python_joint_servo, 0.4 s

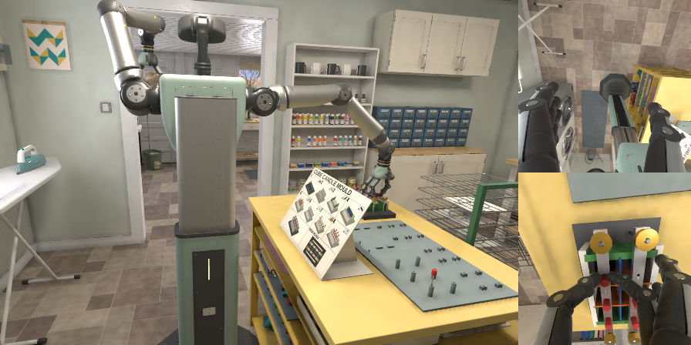R joints -1 102 -88 58 3 43 3, 102 -864 942, 5 -1 -100, 1 100 0, 8, tips 0 -14 145, 23 79 144, 0 11 146, -23 80 144. L joints 161 19 -142 88 -83 64 -139, 503 220 1435, 0 0 -100, 0 -100 0, 126, tips 0 76 145, 23 -74 147, 0 -74 147, -23 -74 147. Torso joints 864. Base. Camera -1168 61 1432, 94 -23 -26, -23 -97 3
right.servo_j([-0.025, 1.774, -1.534, 1.010, 0.061, 0.749, 0.059])
right.gripper.move(0.008)
right.move_thumb(0.000, -0.014, 0.145)
right.move_index(0.023, 0.079, 0.144)
right.move_middle(0.000, 0.011, 0.146)
right.move_ring(-0.023, 0.080, 0.144)
left.servo_j([2.808, 0.328, -2.485, 1.535, -1.450, 1.112, -2.431])
left.gripper.move(0.126)
left.move_thumb(0.000, 0.076, 0.145)
left.move_index(0.023, -0.074, 0.147)
left.move_middle(0.000, -0.074, 0.147)
left.move_ring(-0.023, -0.074, 0.147)
torso.move(0.864)
base.move(0.000, 0.000, 0.000)

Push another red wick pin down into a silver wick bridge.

right.servo_j([-0.027, 1.774, -1.528, 1.010, 0.058, 0.749, 0.057])
right.gripper.move(0.009)
right.move_thumb(0.000, -0.015, 0.145)
right.move_index(0.023, 0.078, 0.146)
right.move_middle(0.000, 0.012, 0.146)
right.move_ring(-0.023, 0.079, 0.144)
left.servo_j([2.807, 0.327, -2.486, 1.534, -1.450, 1.113, -2.432])
